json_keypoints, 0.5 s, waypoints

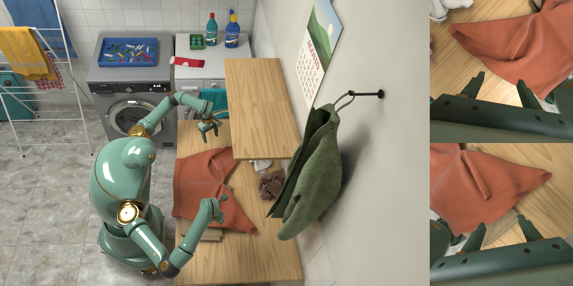R 522 -250 1012, 15 22 -97, 82 -57 0, 70. L 531 245 996, 15 -21 -97, -82 -57 0, 70. Base. Camera 436 -893 2450, 6 60 -80, 100 -6 3
{"right": {"points": [504.2, -276.1, 1127.5, 485.0, -224.4, 1011.8, 558.7, -275.9, 1011.5]}, "left": {"points": [513.3, 270.6, 1112.4, 493.7, 219.6, 996.4, 567.8, 270.8, 996.4]}, "base": [0.0, 0.0, 0.000]}

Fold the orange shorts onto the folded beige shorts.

{"right": {"points": [509.3, -244.8, 1093.6, 491.8, -186.2, 981.0, 568.9, -232.4, 980.8]}, "left": {"points": [520.6, 250.7, 1070.9, 498.4, 191.4, 958.4, 581.0, 238.6, 957.4]}, "base": [0.2, 0.0, 0.000]}
